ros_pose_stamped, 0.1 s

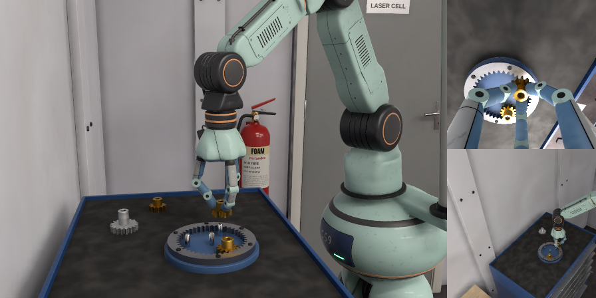R 438 151 76, -2 -1 -100, -92 40 1, 16, tips 0 -16 147, 13 8 146, -14 8 146. Base. Camera 709 926 364, -33 -92 -22, -94 33 0
pose: {position: {x: 0.4377, y: 0.1506, z: 0.0762}, orientation: {x: 0.547, y: -0.837, z: 0.001, w: 0.011}}
gripper: {position: 0.0158}
thumb: {thumb_x: 0.0000, thumb_y: -0.0161, thumb_z: 0.1466}
index: {index_x: 0.0130, index_y: 0.0078, index_z: 0.1464}
middle: {middle_x: -0.0143, middle_y: 0.0082, middle_z: 0.1459}
base: {forward: 0.0000, left: 0.0000, turn_left: 0.000}

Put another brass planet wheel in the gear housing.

pose: {position: {x: 0.4446, y: 0.1652, z: 0.0712}, orientation: {x: 0.565, y: -0.825, z: -0.001, w: 0.007}}
gripper: {position: 0.0012}
thumb: {thumb_x: 0.0000, thumb_y: -0.0058, thumb_z: 0.1420}
index: {index_x: 0.0010, index_y: 0.0001, index_z: 0.1402}
middle: {middle_x: -0.0024, middle_y: 0.0010, middle_z: 0.1396}
